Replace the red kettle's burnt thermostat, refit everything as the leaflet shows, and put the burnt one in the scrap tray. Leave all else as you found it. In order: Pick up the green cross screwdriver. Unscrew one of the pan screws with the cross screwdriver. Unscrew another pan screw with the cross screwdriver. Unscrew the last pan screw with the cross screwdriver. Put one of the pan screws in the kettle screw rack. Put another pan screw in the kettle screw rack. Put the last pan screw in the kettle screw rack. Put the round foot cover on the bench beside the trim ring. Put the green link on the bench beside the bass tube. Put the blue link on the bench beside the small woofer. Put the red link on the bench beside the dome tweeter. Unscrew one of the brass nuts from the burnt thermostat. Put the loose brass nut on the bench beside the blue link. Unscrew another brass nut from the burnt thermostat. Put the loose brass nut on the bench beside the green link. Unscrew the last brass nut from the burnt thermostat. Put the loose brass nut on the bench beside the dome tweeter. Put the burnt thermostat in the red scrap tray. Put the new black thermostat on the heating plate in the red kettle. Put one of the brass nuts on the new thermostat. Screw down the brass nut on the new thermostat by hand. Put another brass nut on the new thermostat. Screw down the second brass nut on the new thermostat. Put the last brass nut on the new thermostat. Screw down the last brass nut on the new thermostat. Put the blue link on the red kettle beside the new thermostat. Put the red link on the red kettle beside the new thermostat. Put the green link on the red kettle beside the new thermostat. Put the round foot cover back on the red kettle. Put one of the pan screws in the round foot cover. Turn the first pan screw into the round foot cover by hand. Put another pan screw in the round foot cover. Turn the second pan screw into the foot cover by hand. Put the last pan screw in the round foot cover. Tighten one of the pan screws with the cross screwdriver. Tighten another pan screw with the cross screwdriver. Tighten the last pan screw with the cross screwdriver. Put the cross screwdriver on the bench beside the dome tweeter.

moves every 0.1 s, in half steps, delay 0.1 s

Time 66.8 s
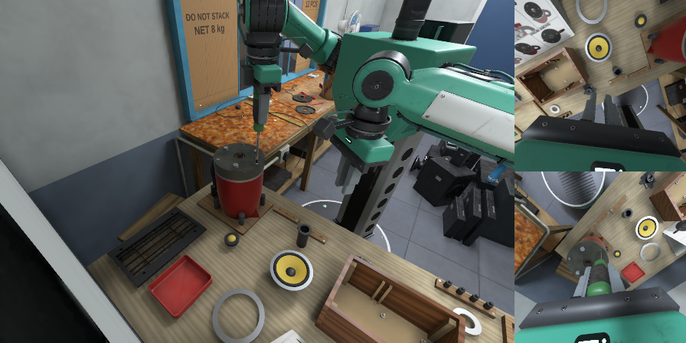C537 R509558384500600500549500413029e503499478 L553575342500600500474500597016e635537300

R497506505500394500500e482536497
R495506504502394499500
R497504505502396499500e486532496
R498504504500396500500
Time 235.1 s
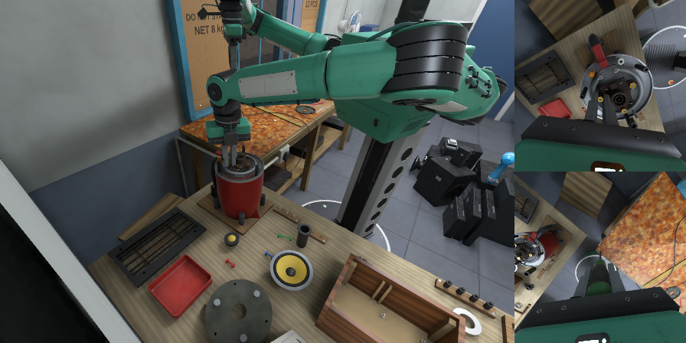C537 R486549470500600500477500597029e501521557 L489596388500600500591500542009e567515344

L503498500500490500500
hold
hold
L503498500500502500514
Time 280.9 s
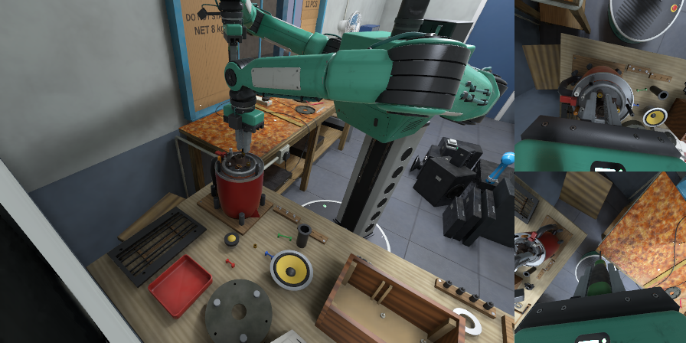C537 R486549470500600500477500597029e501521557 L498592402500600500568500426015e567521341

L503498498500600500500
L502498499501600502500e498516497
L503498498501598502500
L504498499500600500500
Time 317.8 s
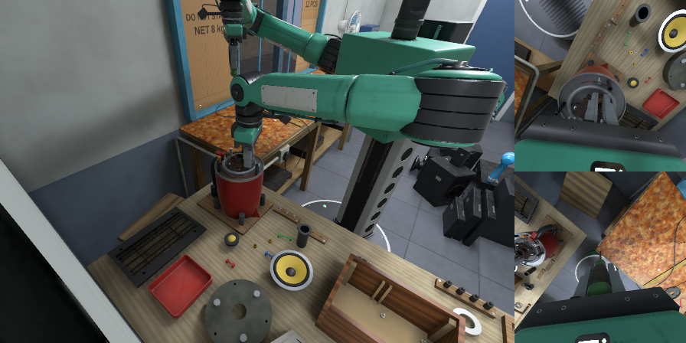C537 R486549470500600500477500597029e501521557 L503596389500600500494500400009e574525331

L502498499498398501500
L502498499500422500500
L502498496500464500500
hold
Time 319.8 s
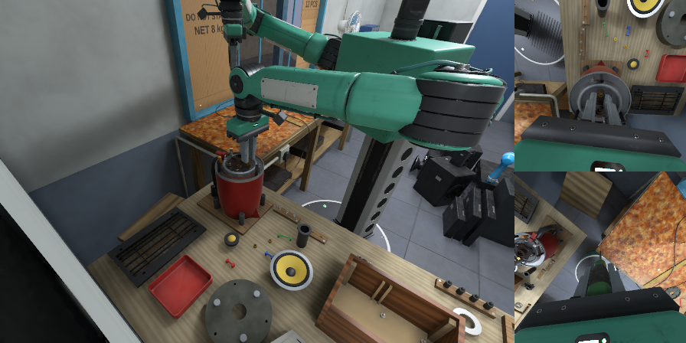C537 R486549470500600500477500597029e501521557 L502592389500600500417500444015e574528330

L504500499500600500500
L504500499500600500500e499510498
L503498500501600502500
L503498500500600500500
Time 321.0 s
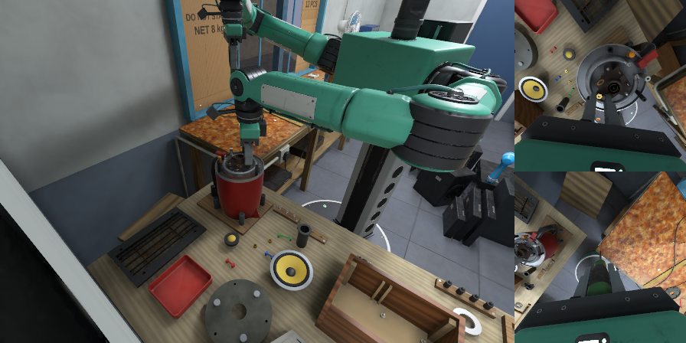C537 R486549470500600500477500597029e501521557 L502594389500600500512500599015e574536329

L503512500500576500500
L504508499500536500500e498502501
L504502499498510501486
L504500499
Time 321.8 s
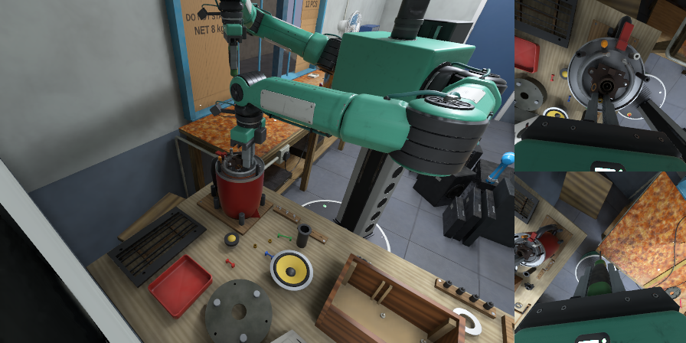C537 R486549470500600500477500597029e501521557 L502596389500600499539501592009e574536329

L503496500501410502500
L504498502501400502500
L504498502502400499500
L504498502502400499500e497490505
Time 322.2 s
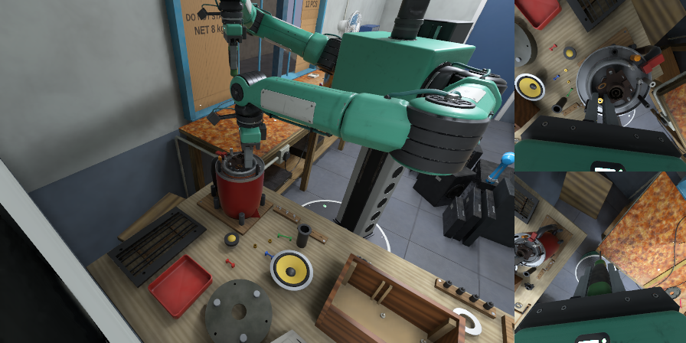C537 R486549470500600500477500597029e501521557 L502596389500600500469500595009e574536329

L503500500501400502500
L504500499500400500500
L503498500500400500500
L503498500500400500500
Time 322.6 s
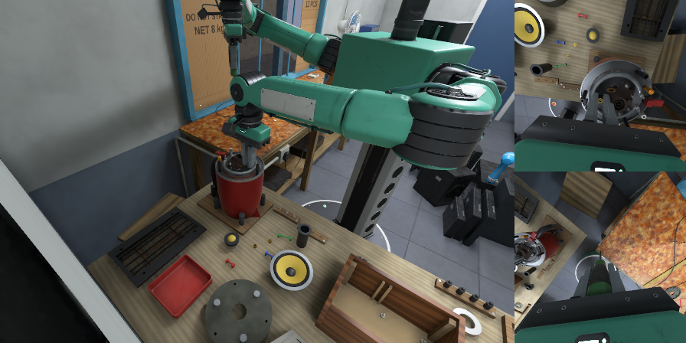C537 R486549470500600500477500597029e501521557 L502596389500600500412500547009e574533329

L502498499501400502500
L502498499501398502500
L502498499500400500500
L503498500500400500500e498486504
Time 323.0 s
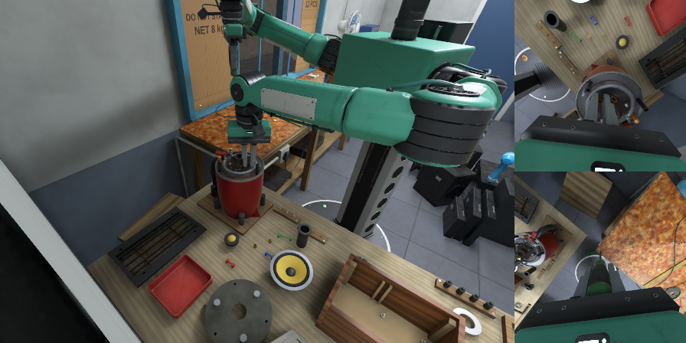C537 R486549470500600500477500597029e501521557 L503596389500600500404500473009e574532329

L503498500500400500500
L503496500498400501500
L502498499498400501500
L502498499501400502500
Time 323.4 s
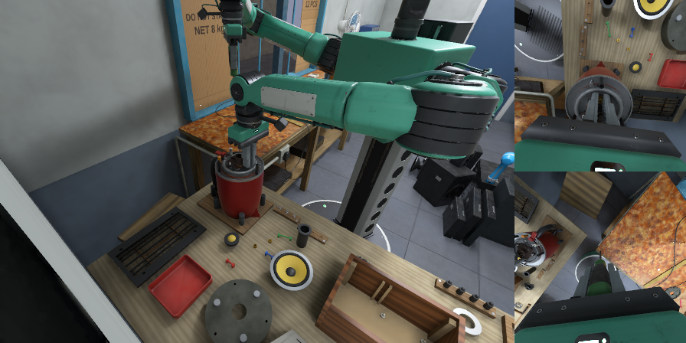C537 R486550470500600500477500597029e501521557 L503596389500600500449500414009e574530330

L502498499501400502500
L502498499500400500500
L503498500500400500500e496482508
L503498500500400500500
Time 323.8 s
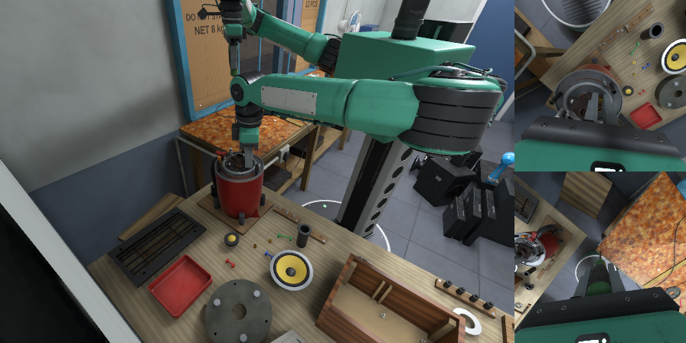C537 R486549470500600500477500597029e501521557 L503596389500600500523500403009e574527330

L502498499500424500500
L502498499498462501500
hold
hold
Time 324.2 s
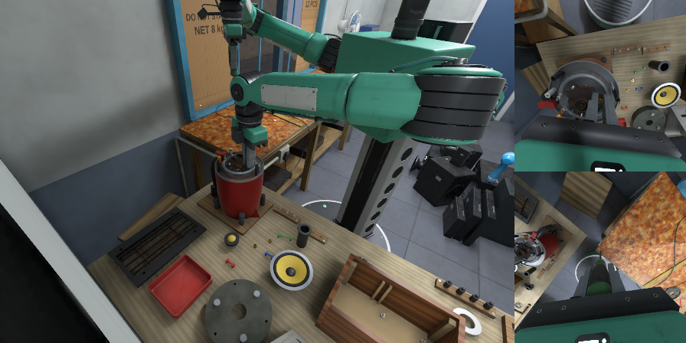C537 R486549470500600500477500597029e501521557 L503596389500600500555500416009e574525331

L502498499500500500515
L502498499500500500503
L502496499
L503488500
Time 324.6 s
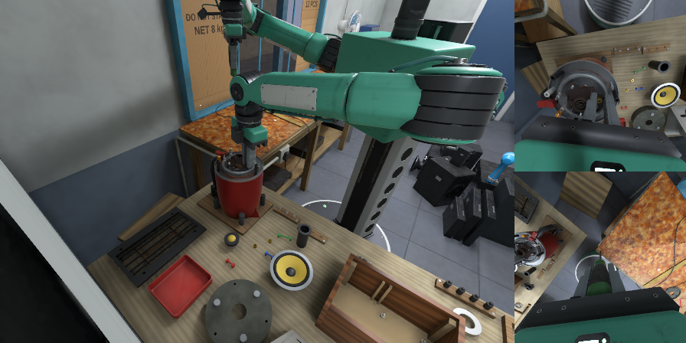C537 R486549470500600500477500597029e501521557 L502596388500600500555500416012e574525331

L503480500500508500500
L504478499501542502500
L504482499501580502503
L503490500500598500500
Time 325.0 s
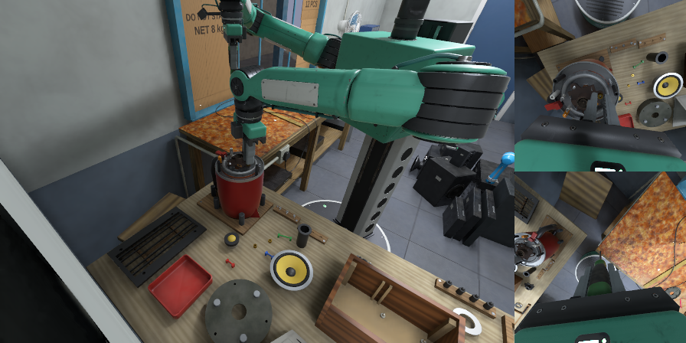C537 R486549470500600500477500597029e501521557 L503592388500600500526500404012e575525330

L503496500500600500500
L502498499500600500500
L502498499500600500500
L503500500500600500500e497512500
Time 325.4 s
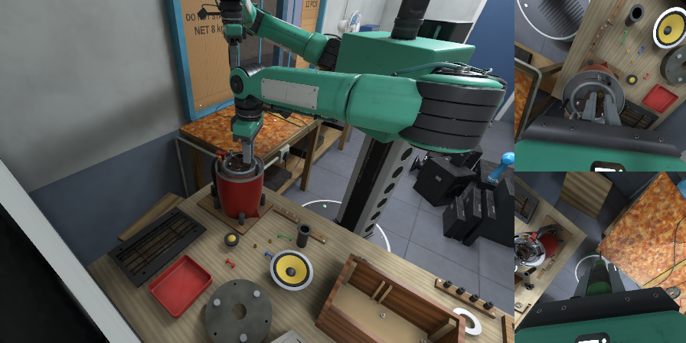C537 R486549470500600500477500597029e501521557 L502592389500600500452500412015e574528330

L503500500500600500500
L503496500500600500500
L503498500500600500500
L503498500500600500500
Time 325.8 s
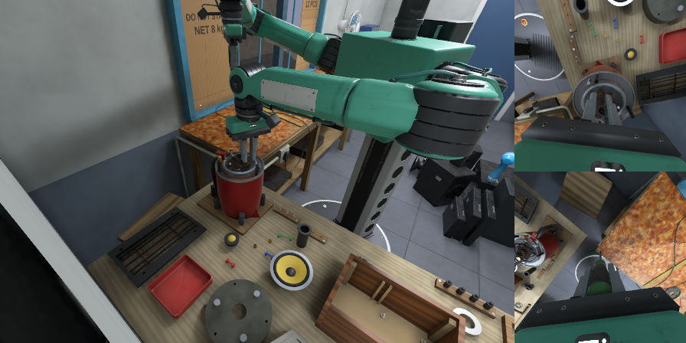C537 R486549470500600500477500597029e501521557 L502592389500600500405500469015e574531330

L503498500500600500500e497506502
L503498498500600500500
L503498498500600500500
L504500499500600500500
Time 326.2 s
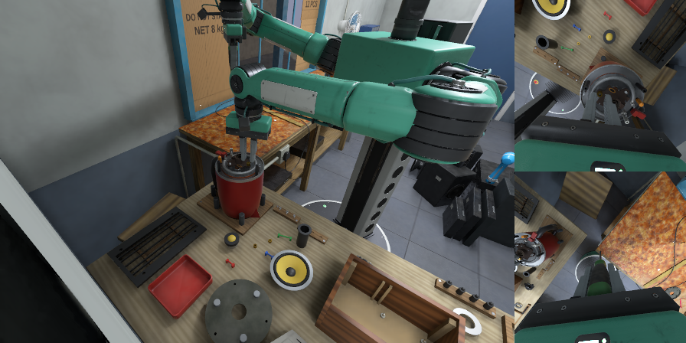C537 R486549470500600500477500597029e501521557 L502592389500600500410500544015e574532329

L503500500500598500500
L503498500500598500500
L504498499500600500500e497504502
L503506498500600500500
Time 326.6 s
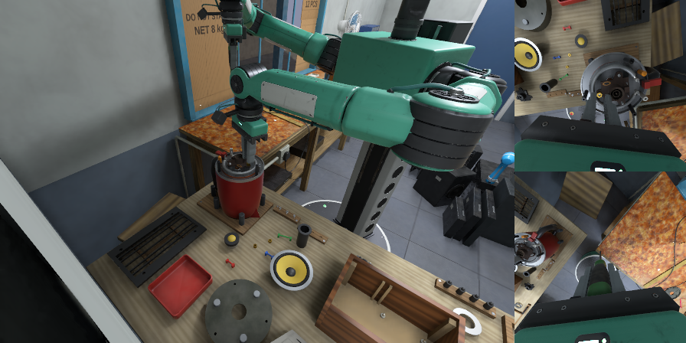C537 R486550470500600500477500597029e501521557 L502592389500600500465500594015e574534329

L502514499500600500500
L503518500500600500500
L503514500500592500500
L504508499500558500500
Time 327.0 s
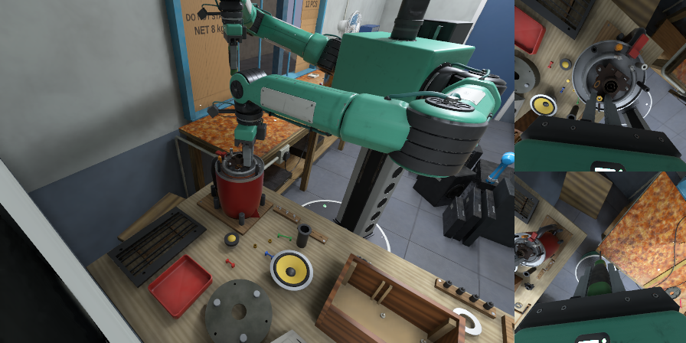C537 R486549470500600500477500597029e501521557 L502595389500600500537500593015e574537329

L504506499500520500485
L506502501
L506500501500500500500
hold
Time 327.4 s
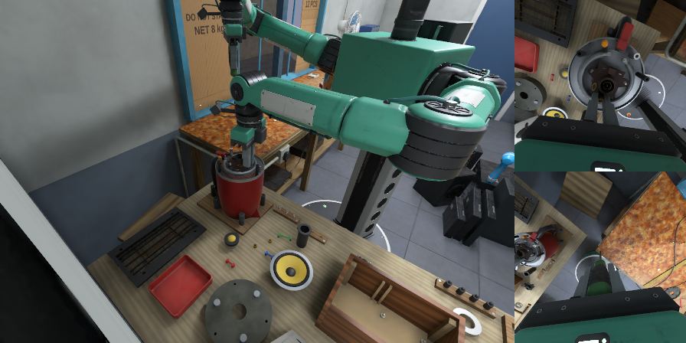C537 R486549470500600500477500597029e501521557 L502596389500600500545500589009e574538329

L504500499500492500500
L504500499500458500500
L504498499500420500500e498494501
L504500499500402500500
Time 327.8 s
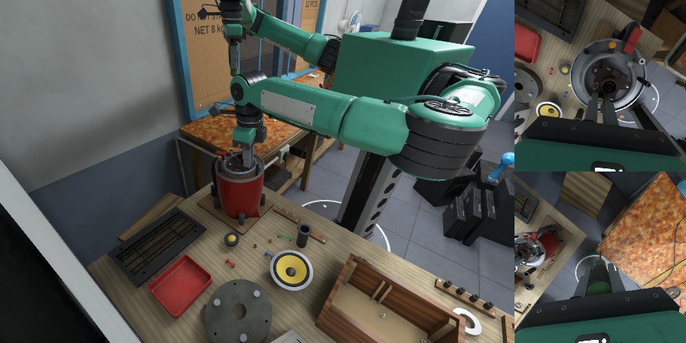C537 R486549470500600500477500597029e501521557 L502596389500600500516500599009e574537329

L503500500500398500500
L503500500500398500500
L503500500502398499500e498490504
L504500502503400500500
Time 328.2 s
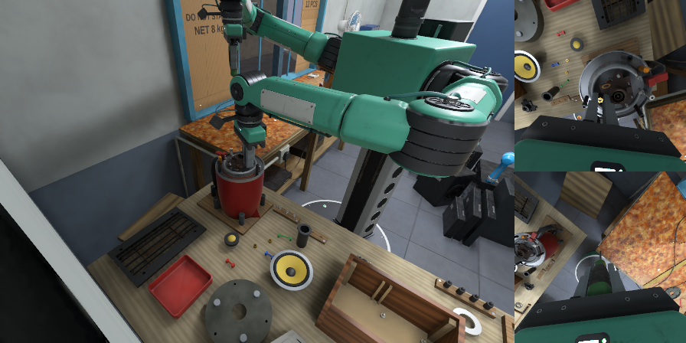C537 R486550470500600500477500597029e501521557 L502596388500600500443500582009e574536329

L504500502501400502500
L504500502500398500500
L504500502500398500500
L504500502500400500500
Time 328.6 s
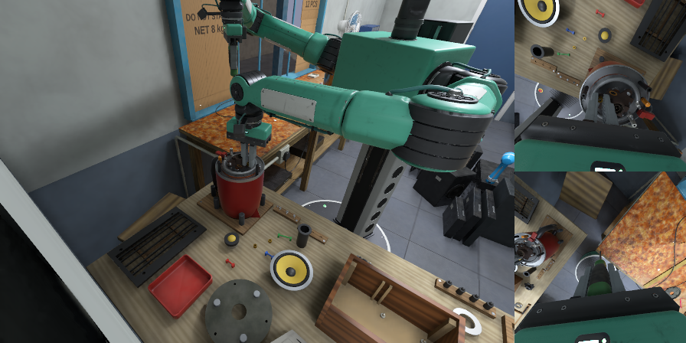C537 R486549470500600500477500597029e501521557 L503596388500600499402500520009e574534329

L502500503501400502500
L501500502501398502500
L501500502501398502500
L501500502500400500500e498490504
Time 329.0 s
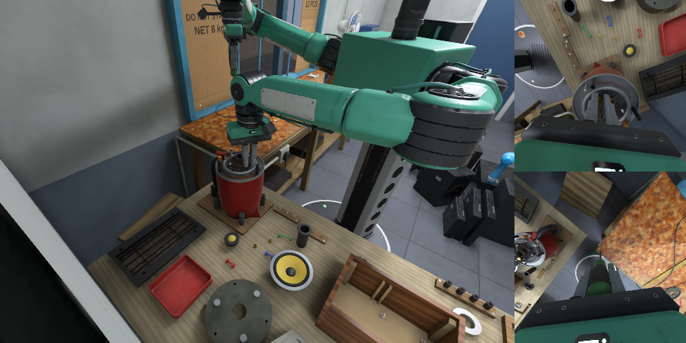C537 R486549470500600500477500597029e501521557 L503596388500600500415500447009e574533329

L502500499500400500500
L500500500501398502500
L499500498501400502500
L500500497500398500500
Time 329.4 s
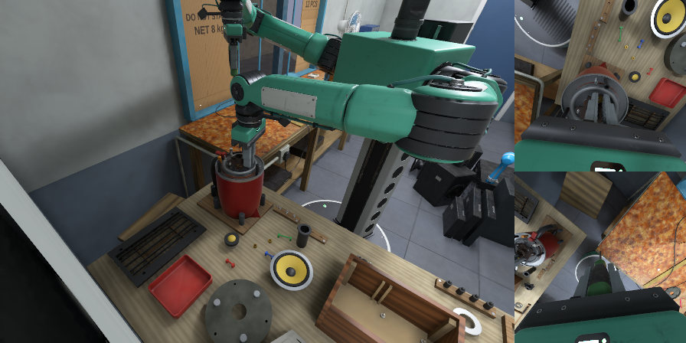C537 R486549470500600500477500597029e501521557 L503596389500600500475500403009e574531329

L502498499498398501500e498488504
L502498499498400501500
L502498499500408500500
L502498499500440500500
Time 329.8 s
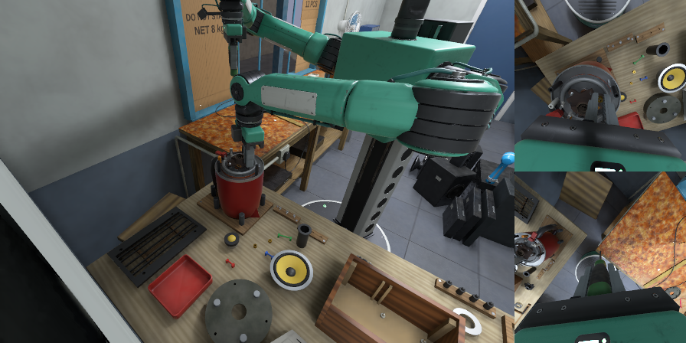C537 R486549470500600500477500597029e501521557 L503596389500600500547500412009e574529330

hold
hold
hold
L503498500501500502514
L503498500501500502503
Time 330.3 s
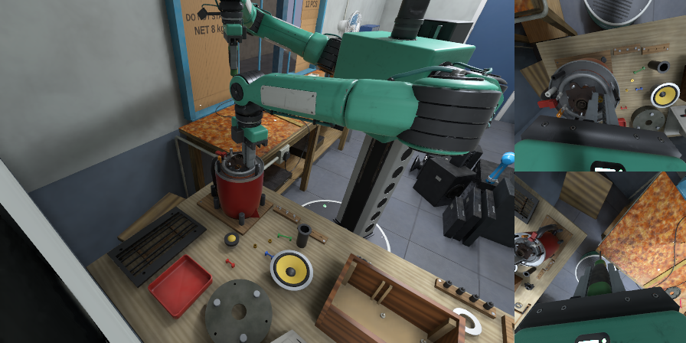C537 R486549470500600500477500597029e501521557 L503596389500600500555500416009e574529330

L503492500
L503484500
L503478500500524500500
L504480499500564500500e497492505
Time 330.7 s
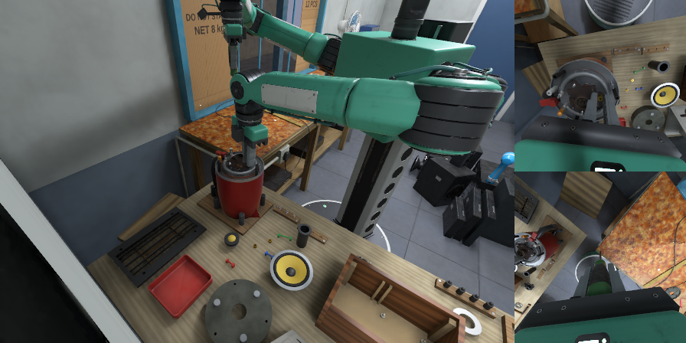C537 R486549470500600500477500597029e501521557 L502594389500600500553500415012e575528330

L504486499500590500503e497502502
L503492500498598501500e496512501
L502498499500600500500e496514501
L502500499500600500500
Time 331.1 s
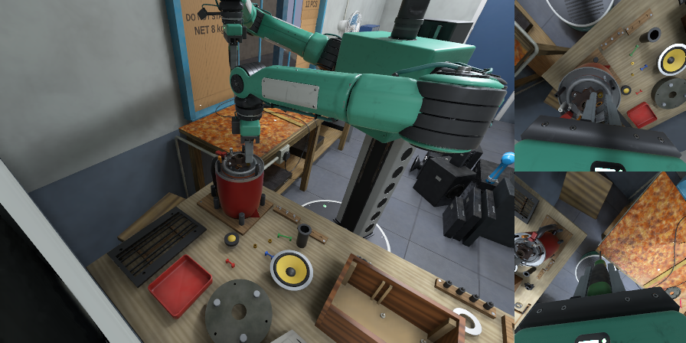C537 R486549470500600500477500597029e501521557 L503591389500600500489500401015e574528330

L502500499500600500500
L503498500500600500500
L503498500500598500500
L503500500500600500500
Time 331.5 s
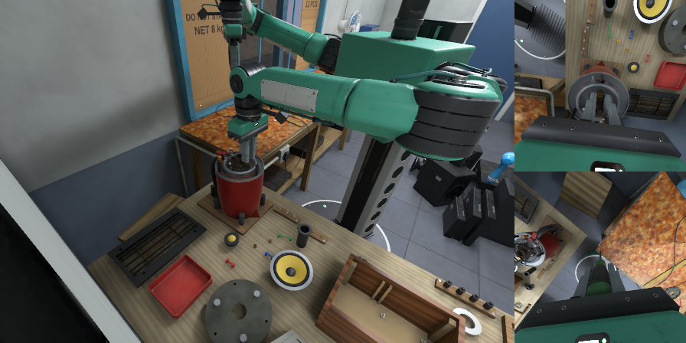C537 R486549470500600500477500597029e501521557 L502592389500600500423500436015e574531330

L503500498500600500500
L504498499500600500500e500504500
L504498499500600500500
L503498500500600500500
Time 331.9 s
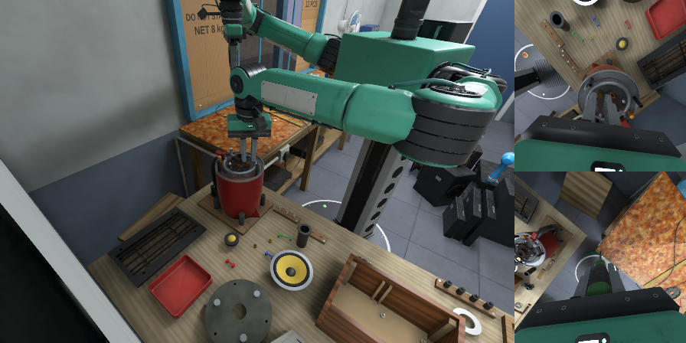C537 R486550470500600500477500597029e501521557 L503592389500600499400500506015e574533329

L502500499500600500500
L503500498500600500500
L504500499500600500500
L503498500500600500500
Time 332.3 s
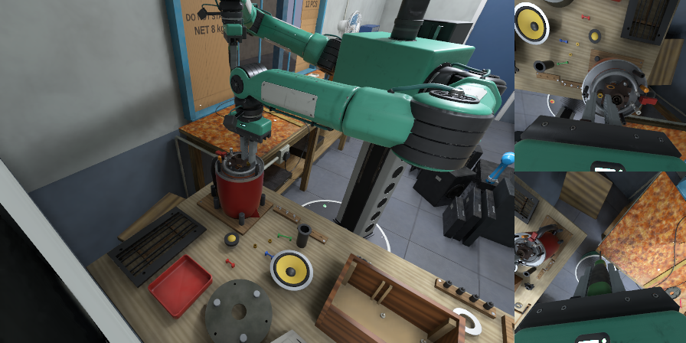C537 R486549470500600500477500597029e501521557 L503592389500600500432500573015e574535329

L503502500500602500500e495504504
L504512499500600500500
L503516500500598500500
L502516499500600500500
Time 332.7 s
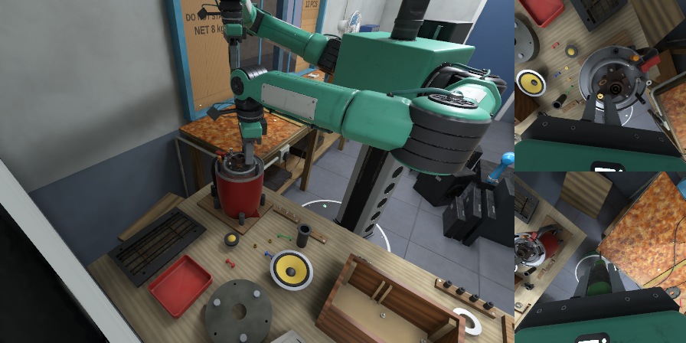C537 R486549470500600500477500597029e501521557 L503594389500600500502500600015e574537329

L500510500500578500500
L503504500500538500500
L503500500500508500485
hold
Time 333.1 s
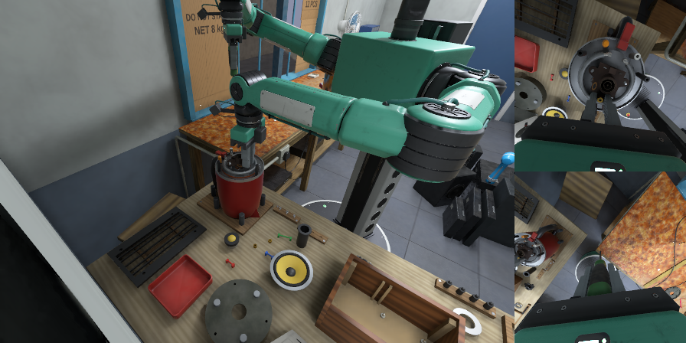C537 R486550470500600500477500597029e501521557 L502596389500600500545500589015e574539329

hold
hold
L504498499500478500500
L504498499500438500500
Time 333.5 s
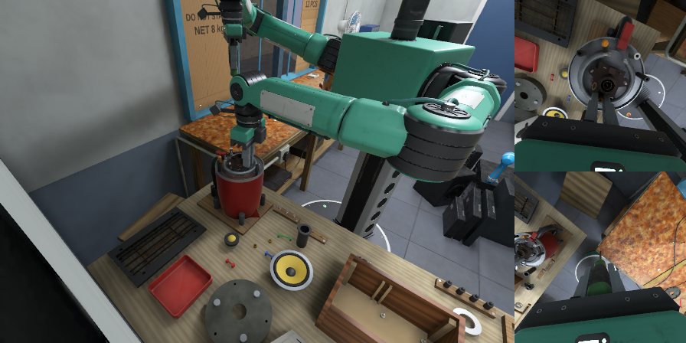C537 R486549470500600500477500597029e501521557 L502596389500600500543500590009e574539329

L504498499500410500500
L506498498500400500500
L506498498500400500500e502494499
L504498499500400500500
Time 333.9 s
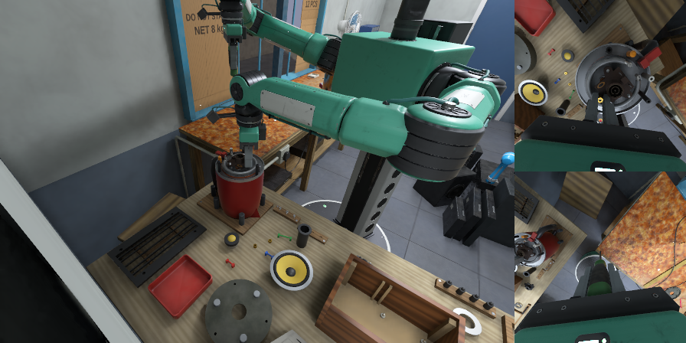C537 R486549470500600500477500597029e501521557 L502596389500600500477500597009e574538329

L504498499500400500500
L504500499500400500500
L504500499500402500500e498490504
L504500499500400500500
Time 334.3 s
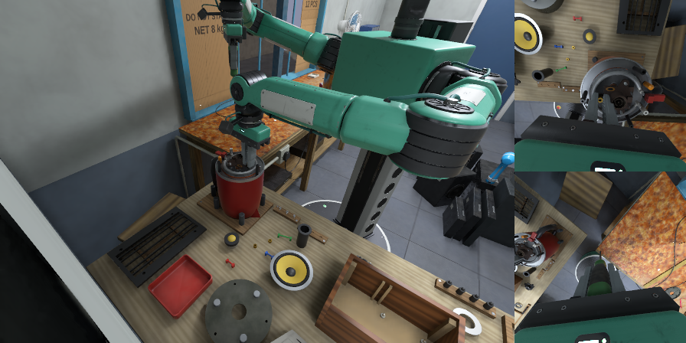C537 R486550470500600500477500597029e501521557 L503596388500600500416500555009e574536329

L503500500500400500500
L503500500500400500500
L503500500501400502500
L503500500501400502500
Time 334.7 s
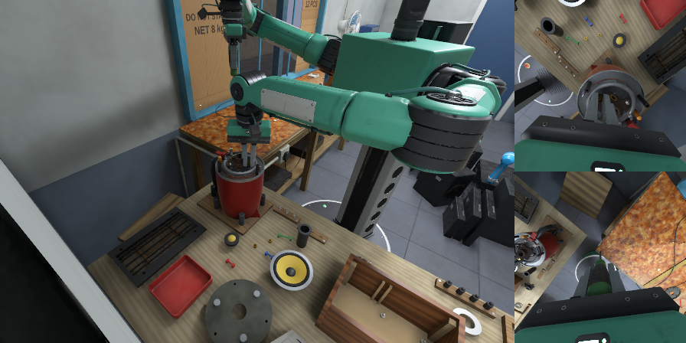C537 R486549470500600500477500597029e501521557 L503596388500600500402500482009e574535329

L503500500500400500500
L503500500500400500500
L503500500500400500500
L503500500500400500500e498492501
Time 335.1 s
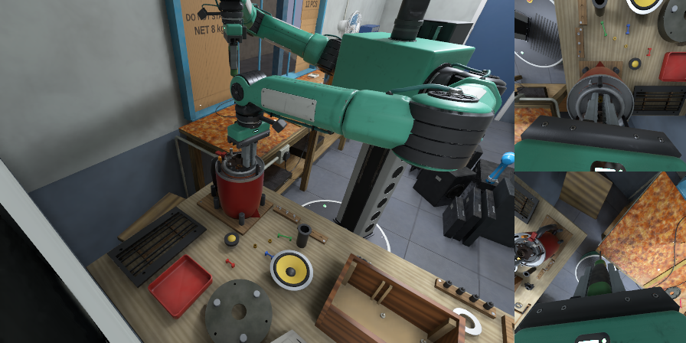C537 R486549470500600500477500597029e501521557 L503596388500600500441500419009e574534329

L501500502500400500500
L500500500500400500500
L502500499500400500500
L502500499498400501500
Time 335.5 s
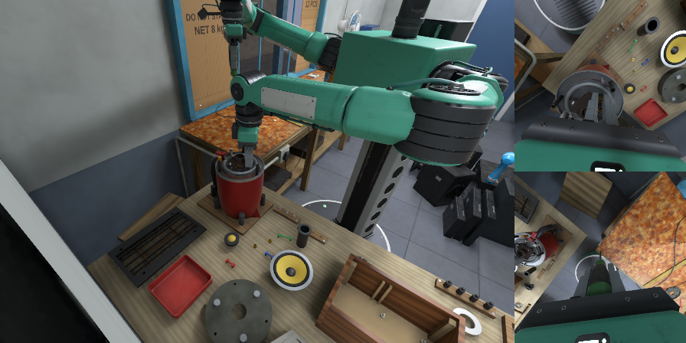C537 R486550470500600500477500597029e501521558 L503596389501600500513500401009e574532329

L502500499498422501500e501492502
L502500499501464502500
hold
L503500498500500500500
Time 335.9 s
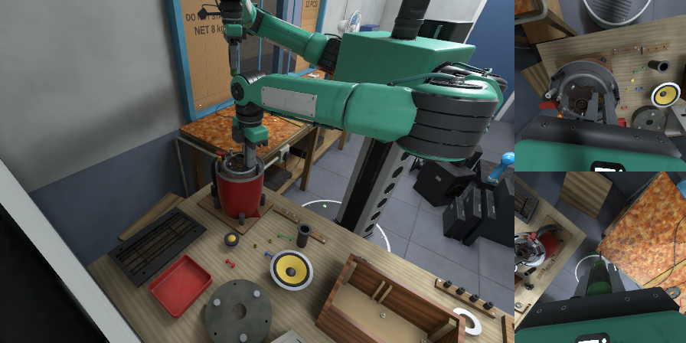C537 R486549470500600500477500597029e501521557 L503596389500600500555500416009e574531329

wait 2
L502500499498500501514
L502500499498500501503
L502494499
L503484500
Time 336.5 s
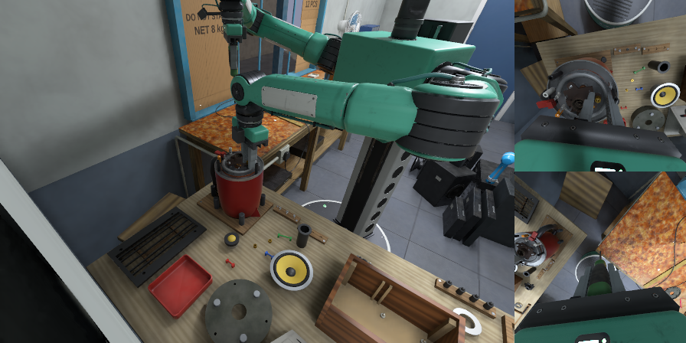C537 R486549470500600500477500597029e501521557 L503596389500600500555500416013e574530329

L504478499500522500500
L504480499500564500500
L503488500500590500503
L503494500500598500500
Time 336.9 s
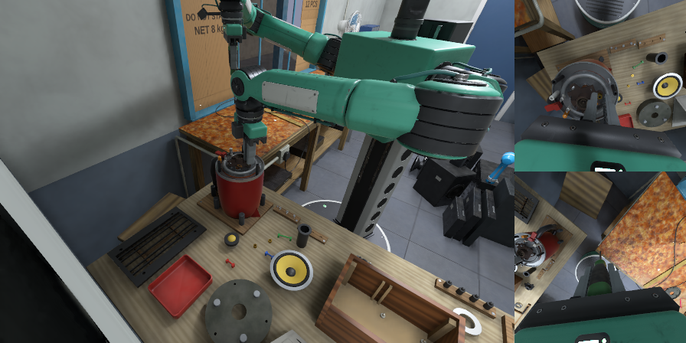C537 R486549470500600500477500597029e501521557 L503592389500600500526500403012e575530329

L502498499500600500500e497506502
L500498497500602500500
L502498499500600500500
L503498500500600500500
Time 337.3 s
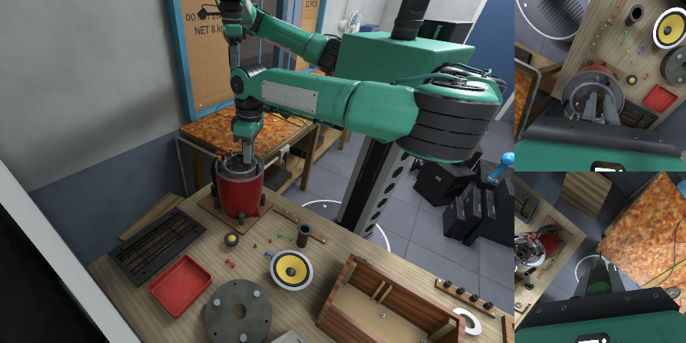C537 R486549470500600500477500597029e501521557 L502592389500600500452500412015e574532329

L502498499500598500500
L502498499500600500500
L503498500500600500500
L503498500500600500500e497504502
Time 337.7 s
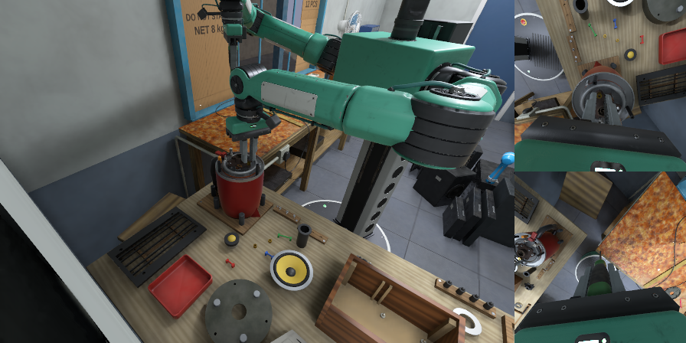C537 R486549470500600500477500597029e501521557 L502592389500600500405500469015e574534329

L503498500500600500500
L502498499500598500500
L503498498500600500500
L504498499500600500500
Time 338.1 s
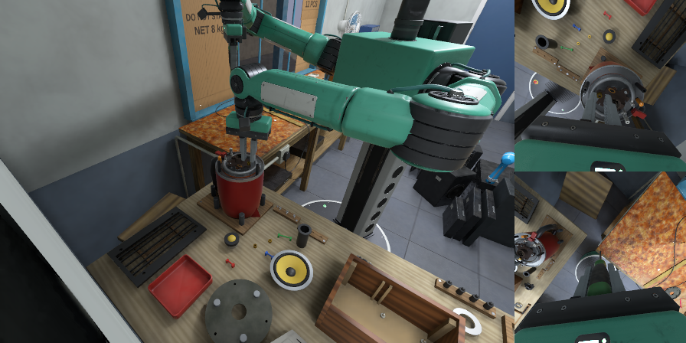C537 R486549470500600500477500597029e501521557 L502592389500600500410500543015e574535329

L504498499500600500500
L503498500500600500500
L503502500500600500500e495504504
L503510500500598500500
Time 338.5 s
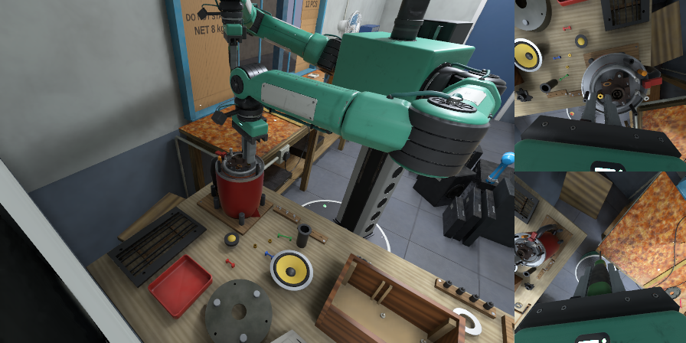C537 R486549470500600500477500597029e501521557 L502592389500600500465500594015e574537329

L503514498500600500500
L503518498500600500500
L504512499500576500500
L504508499500538500500
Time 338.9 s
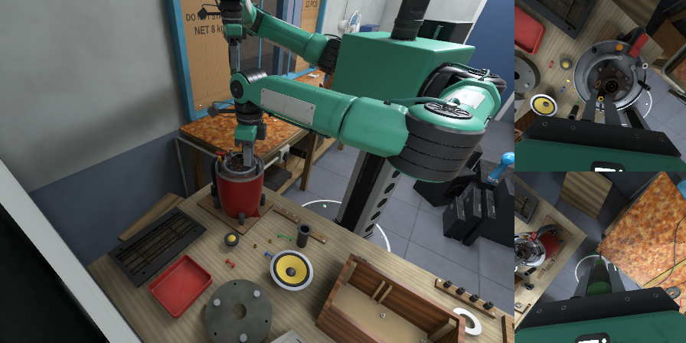C537 R486549470500600500477500597029e501521557 L502596389500600500537500593015e574540328

L503502500498510501485
hold
hold
L502498499
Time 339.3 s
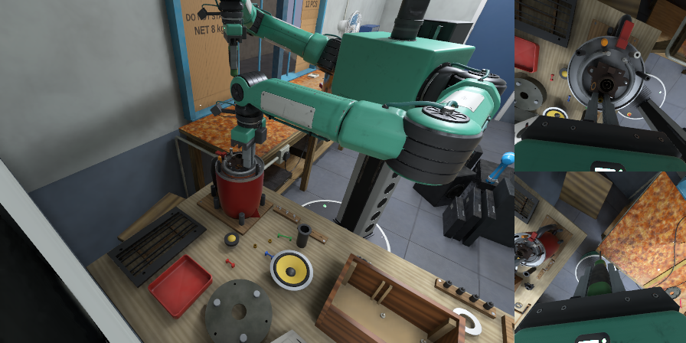C537 R486549470500600500477500597029e501521557 L503596389500600500545500589009e574540329

L502498499500476500500
L503496500500434500500
L503496500501408502500
L501496502501400502500e500494500
